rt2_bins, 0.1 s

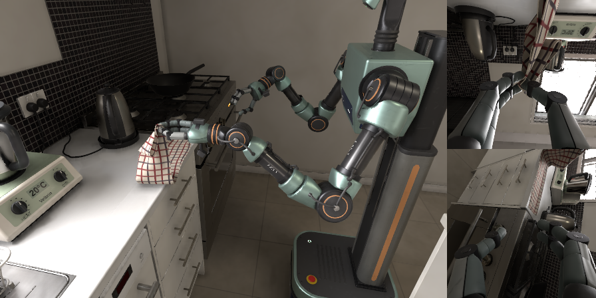R 546 -130 1001, 63 59 -51, 37 35 86, 52, tips 0 -35 146, 12 34 147, -12 34 147. L 696 321 1086, 100 -3 0, 3 100 2, 0, tips 0 7 146, 12 -4 148, -12 -5 147. Camera 345 1008 1432, 20 -85 -49, -97 -22 -2

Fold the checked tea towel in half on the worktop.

0 128 128 128 128 128 128 149 128 128 128 128 128 128 128 128 128 130 114 127 140 131 119 255 128 128 128 128 128 128 128 128 128
